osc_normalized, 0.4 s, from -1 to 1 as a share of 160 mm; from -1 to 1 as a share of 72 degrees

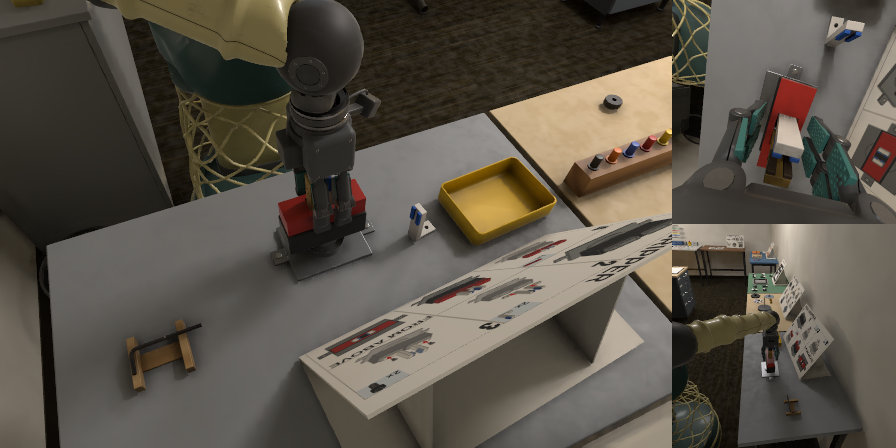R 688 12 108, 0 0 -100, 99 10 0, 56. Camera 1069 -88 601, -55 17 -81, 30 96 0

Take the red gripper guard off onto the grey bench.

[0.002, 0.002, -0.051, -0.001, 0.003, 0.000, 0.05]
